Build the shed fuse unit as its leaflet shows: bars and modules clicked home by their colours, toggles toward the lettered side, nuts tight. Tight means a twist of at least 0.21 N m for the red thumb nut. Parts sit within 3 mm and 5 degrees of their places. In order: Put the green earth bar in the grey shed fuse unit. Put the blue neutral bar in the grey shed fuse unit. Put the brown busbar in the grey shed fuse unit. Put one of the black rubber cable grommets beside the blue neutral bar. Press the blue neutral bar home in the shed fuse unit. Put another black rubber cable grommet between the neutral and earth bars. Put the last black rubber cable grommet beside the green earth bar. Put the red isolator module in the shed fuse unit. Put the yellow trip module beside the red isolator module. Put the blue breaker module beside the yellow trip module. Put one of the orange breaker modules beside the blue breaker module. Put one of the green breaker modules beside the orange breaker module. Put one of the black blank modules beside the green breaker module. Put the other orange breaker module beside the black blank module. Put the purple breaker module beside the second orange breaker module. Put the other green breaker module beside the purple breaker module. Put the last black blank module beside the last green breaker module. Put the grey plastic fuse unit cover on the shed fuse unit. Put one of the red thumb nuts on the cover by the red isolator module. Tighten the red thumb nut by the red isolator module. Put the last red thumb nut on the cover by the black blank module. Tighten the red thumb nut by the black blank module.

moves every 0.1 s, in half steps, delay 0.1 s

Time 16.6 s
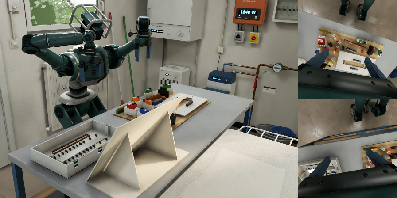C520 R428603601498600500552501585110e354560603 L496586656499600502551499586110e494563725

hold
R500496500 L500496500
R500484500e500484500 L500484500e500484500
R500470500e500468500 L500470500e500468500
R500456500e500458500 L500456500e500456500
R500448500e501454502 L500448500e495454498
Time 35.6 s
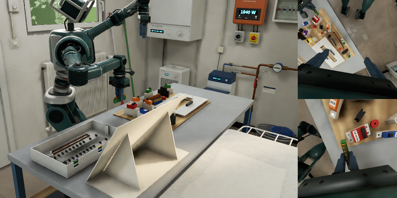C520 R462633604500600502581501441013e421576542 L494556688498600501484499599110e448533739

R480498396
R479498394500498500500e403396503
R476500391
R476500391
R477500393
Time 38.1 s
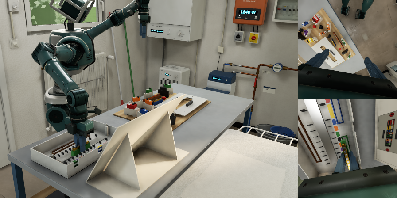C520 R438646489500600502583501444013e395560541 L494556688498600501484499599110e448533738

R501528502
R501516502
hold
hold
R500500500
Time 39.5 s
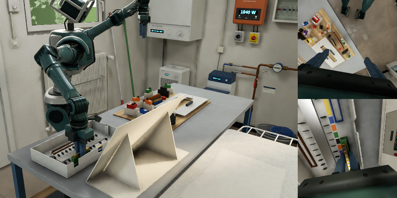C520 R438651489500600502584501445013e396562540 L494556688498600501484499599110e448533738

R500506500
R500506500
R502508499
R503510501
R500510500
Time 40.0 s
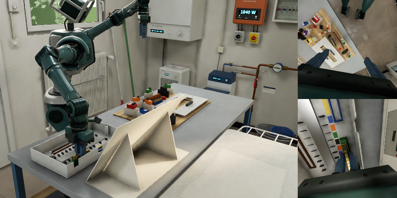C520 R438653489500600502584501445013e398563540 L494556688498600501484499599110e448533738

R500512500
R499510498
R499510498
R499512498
hold
hold
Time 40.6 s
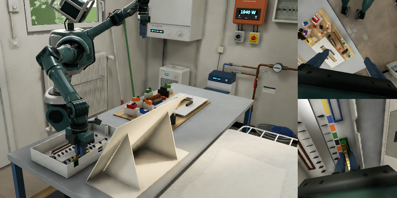C520 R438654489500600502584501445013e398564540 L494556688498600500484499599110e448533738

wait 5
R499510498
R500508500
R500504500
R500502500
R500498500
hold
R500496500
hold
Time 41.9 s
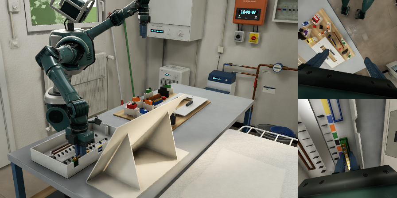C520 R438654489500600502584501445013e398563540 L494556688498600501484499599110e448533738

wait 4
R500496500500500500514
R500496500500500500511
hold
hold
R500498500 L500502504
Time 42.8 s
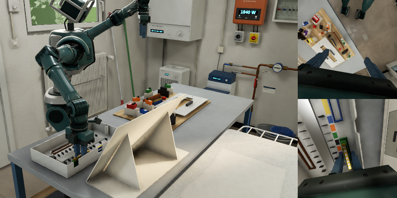C520 R438654489500600502584501445024e398563540 L494556688498600501484499599110e448533738

R500488500 L498502511500498500500e496494517
R498472501 L494502528500494500500e488486530
R498454501 L490502547500490500500e477480547
R500440504 L485504563500488500500e468476561
R504428511 L483504575500484500500e460472571
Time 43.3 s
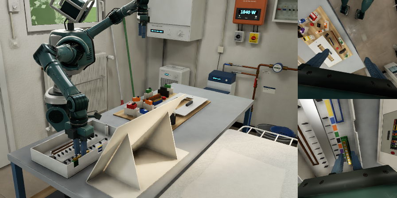C520 R438645489500600502584501445024e394559541 L492557697499600501478499597110e444530748

R513434529e471472509 L482506582500484500500e454474571
R523448549 L482508584500484500500e452480565
R534466568500502500505 L484508583500484500500e458492563
R543484584 L484506583500482500500e464502563
R547496596500502500500 L485506585501482502500e468510561
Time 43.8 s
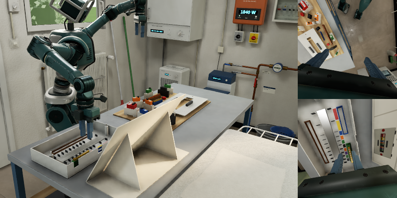C520 R445633503500600501583501444029e388552543 L487559719499600500463499593110e432526766

R548502599502504499500 L485506585501484502500e466512558
R548502599 L482506584500484500500e463514555
R548500599502502499500 L482506584500484500500e462516551
R546498600500502500500 L482506584500482500500e463516548
R546498600500504500500 L484506581501482502500e462512542
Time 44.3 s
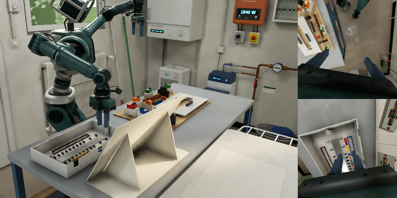C520 R457633529500600501582501442029e390550544 L483561741499600500449500586110e423530780

R546500600 L484506581501484502500e461510538
R548502599502502499500 L485506585500484500500e460514536
R548502597502504499505 L485508585500484500500e459512533
R546500598 L482508584500484500500e457506527
R546500598500502500500 L485506578502484499500e462506523
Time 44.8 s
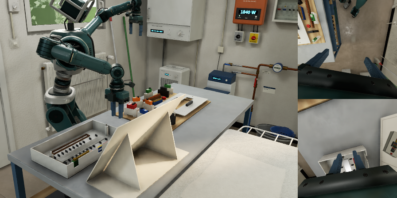C520 R470633556500600502580501440034e400555542 L478563763498600499437500578110e412533789

R546502598500502500500 L486504570502486499500e472510521
R548502599500504500500 L489502556501488502500
R549500601 L493502537501492502500
R549500601500502500500 L497502520500496500500
R548500599502502499500
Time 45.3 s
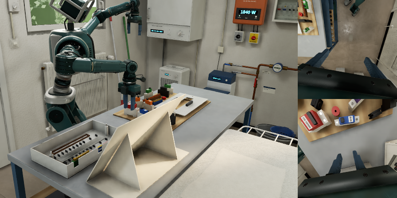C520 R482633582500600501579501438034e420574542 L476563776498600499430499572110e407535793

R548502599502504499500
R548502599500504500500 L500500500
R548502599500502500505e593562559
R546502600500502500500e589546567
R546500598500502500500
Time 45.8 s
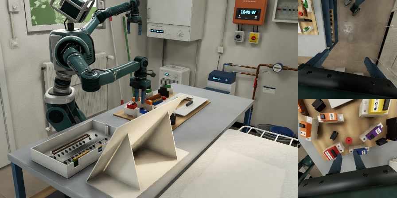C520 R494633608500600502577501436039e443592555 L476563776498600499430499571110e407535793

R546500600500502500500e580522575
R546500600500504500500e575504574
R546498598e570486572
R546498598e564488578
R548498599501502497500
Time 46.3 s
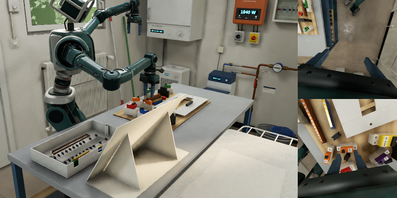C520 R507633633499600501575501434039e463593575 L476563776498600499430499571110e407535793

R548504597501504497500
R544508593
R537518580500502500504
R530530561
R519536538
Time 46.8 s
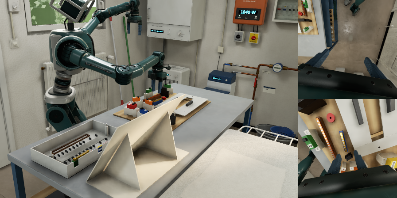C520 R517636656499600501574501433043e473594598 L476563776498600499430499571110e407535793

R509528518501500497497
R505518507
hold
hold
hold
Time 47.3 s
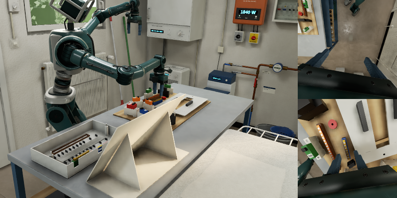C520 R518640658501600501574501433040e473595600 L476563776498600499430499571110e407535793

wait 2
R500504500501500502497
R498510501501500502489
R498520501
R498528501499498498496
R500538500
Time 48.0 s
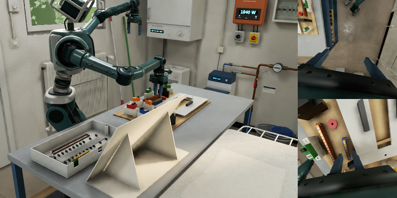C520 R518643658500600502574501433026e473597600 L476563776498600499430499571110e407535793

R500544500
R500542500
R500534500
R498524501
R500514500
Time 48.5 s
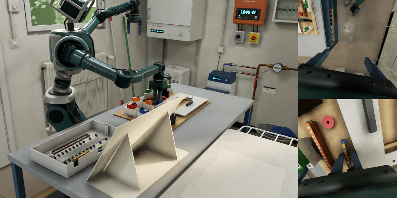C520 R518653658500600501574501433025e471601600 L476563776498600499430499571110e407535793

R500506500
hold
hold
R500500500500500500482
hold
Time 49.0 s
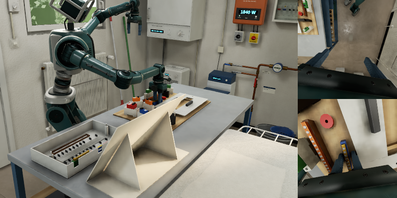C520 R518654658500600501574501433025e471601600 L476563776498600499430499571110e407535793

hold
hold
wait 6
R500492500
R500480500
R500460500
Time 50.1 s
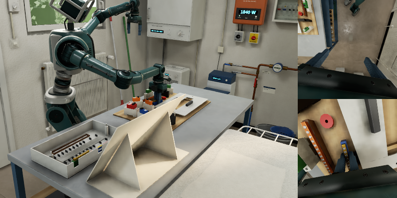C520 R518653658500600501574501433013e471600600 L476563776498600499430499571110e407535793

R500444500
R499428496
R496424489
R486434469501498502500
R478448446
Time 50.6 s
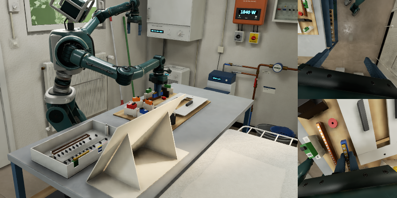C520 R517637657501600502575501433013e473594596 L476563776498600499430499571110e407535793

R467468423500498500500e478478420
R459484409500498500500e465480406
R454494400499496503500
R453500398
R455502399501498502500
